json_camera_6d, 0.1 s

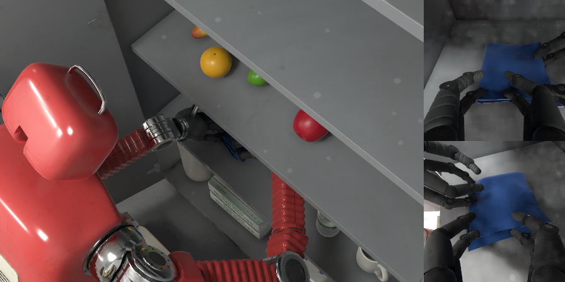R 104 -8 1839, -32 -13 94, 86 -45 23, 64, tips 19 -40 147, 18 40 147, -18 40 147, -18 -37 146. L 12 -60 1872, 62 -17 76, 66 64 -39, 34, tips 18 25 147, 18 -25 147, -18 -25 147, -18 25 147. Camera 2071, -8 -46 -88
{"right": {"position": [0.104, -0.008, 1.839], "rotation": [-0.395, -0.881, -0.259, 0.862, -0.454, 0.228], "gripper": 0.064, "thumb": [0.019, -0.040, 0.147], "index": [0.018, 0.040, 0.147], "middle": [-0.018, 0.040, 0.147], "ring": [-0.018, -0.037, 0.146]}, "left": {"position": [0.012, -0.060, 1.872], "rotation": [0.422, -0.748, -0.513, 0.658, 0.642, -0.394], "gripper": 0.034, "thumb": [0.018, 0.025, 0.147], "index": [0.018, -0.025, 0.147], "middle": [-0.018, -0.025, 0.147], "ring": [-0.018, 0.025, 0.147]}}

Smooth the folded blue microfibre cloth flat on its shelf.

{"right": {"position": [0.104, -0.003, 1.842], "rotation": [-0.412, -0.873, -0.262, 0.848, -0.472, 0.240], "gripper": 0.068, "thumb": [0.019, -0.042, 0.147], "index": [0.018, 0.042, 0.147], "middle": [-0.018, 0.047, 0.147], "ring": [-0.018, -0.045, 0.146]}, "left": {"position": [0.012, -0.058, 1.876], "rotation": [0.426, -0.747, -0.510, 0.658, 0.643, -0.392], "gripper": 0.034, "thumb": [0.018, 0.025, 0.147], "index": [0.018, -0.025, 0.147], "middle": [-0.018, -0.027, 0.147], "ring": [-0.018, 0.029, 0.148]}}
